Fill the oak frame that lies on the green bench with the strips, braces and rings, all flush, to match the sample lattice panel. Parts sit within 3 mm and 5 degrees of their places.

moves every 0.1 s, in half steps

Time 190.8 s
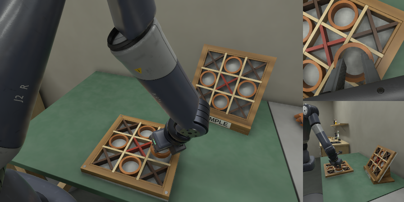C535 R511616353478588543589500545030e485491311

R501516494
R502510493497500500500
R502508496492500496500
R499510498486500493500
R500514500485500491500
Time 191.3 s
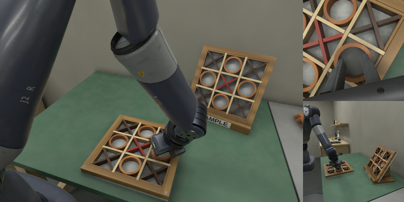C535 R511619352481591538589500545030e486492313

R500516500485500491500
R500514500491500495500
R498510501495500497500
R500506500
hold
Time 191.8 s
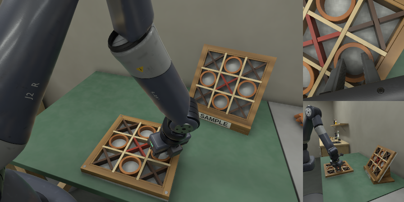C535 R511623352485594530589500545030e485493316

hold
R499502498500500500490
hold
hold
hold
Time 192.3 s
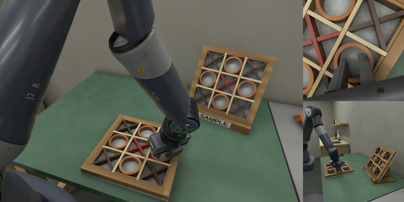C535 R511623352485594530589500545020e485493316

R498492501
R500478500
R499454498
R496426495497500500500
R489408486493500498540
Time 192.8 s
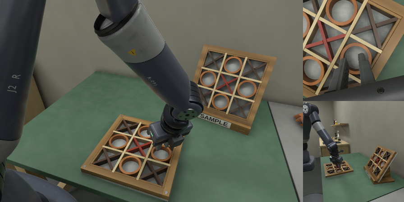C535 R511613352485594530589500545020e479487313

R480402473486500493540
R471402459481500490540
R462408448474498488540
R460418445471500487540
R464430450475500489540
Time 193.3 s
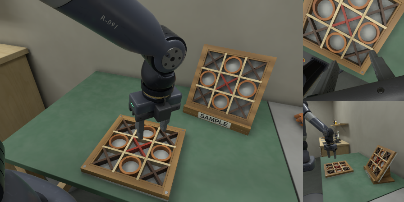C535 R502586339496600509589499545061e452473301

R471446459480500491540
R483466473485500494540
R491482486493500498535
R498494494497500500500
R499498498
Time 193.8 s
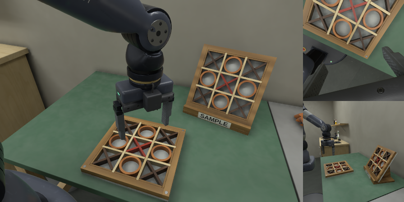C535 R498579334500600500589500545106e442471295

hold
R500500500
hold
hold
R500502500
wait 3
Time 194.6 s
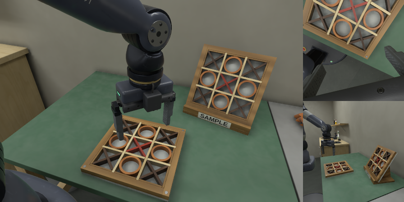C535 R498579334500600500589500545109e442471296

hold
hold
hold
hold
hold
